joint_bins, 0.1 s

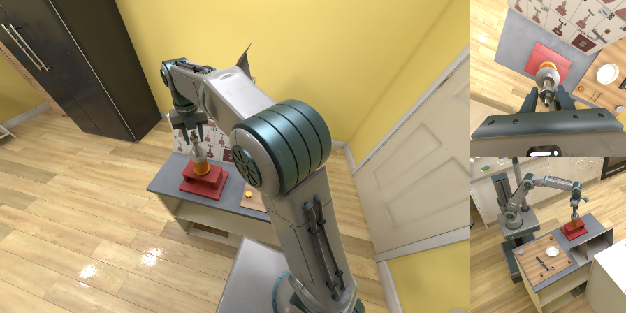R joints -67 27 -11 72 5 80 16, 336 486 1082, 0 0 -100, 65 -76 0, 39. Torso joints 454. Camera -4 182 1465, 62 26 -74, 39 -92 0

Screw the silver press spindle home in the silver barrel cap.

130 128 130 129 127 128 86 90 128
